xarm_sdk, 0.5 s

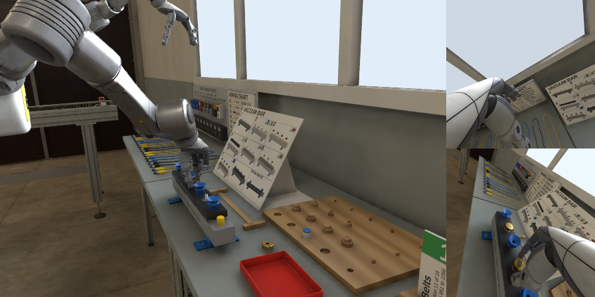R 497 -418 94, 0 0 -100, 78 62 0, 21, tips 14 25 134, 16 77 136, 7 47 76, -11 45 67. L 674 -30 506, 0 0 -100, -100 0 0, 104, tips 9 10 133, 25 -112 135, 6 -113 135, -11 -113 131. Camera 85 -1242 415, 51 82 -24, 84 -54 -5
right.set_servo_cartesian([496.6, -417.8, 94.0, 179.9, 0.1, 128.3])
right.set_gripper_position(168)
right.move_thumb(14.3, 25.0, 134.3)
right.move_index(16.5, 76.8, 135.5)
right.move_middle(7.0, 46.6, 76.5)
right.move_ring(-10.8, 44.5, 67.2)
left.set_servo_cartesian([673.9, -29.6, 505.7, 179.9, 0.1, -90.0])
left.set_gripper_position(850)
left.move_thumb(8.8, 9.9, 133.1)
left.move_index(24.9, -112.5, 134.8)
left.move_middle(6.5, -112.6, 135.3)
left.move_ring(-11.4, -113.2, 131.3)

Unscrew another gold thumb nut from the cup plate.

right.set_servo_cartesian([496.3, -417.0, 93.0, 180.1, 0.1, 98.4])
right.set_gripper_position(170)
right.move_thumb(14.2, 24.4, 134.4)
right.move_index(16.4, 77.2, 135.5)
right.move_middle(7.1, 46.7, 79.7)
right.move_ring(-10.8, 43.6, 70.8)
left.set_servo_cartesian([673.6, -29.6, 505.8, 179.9, 0.1, -90.0])
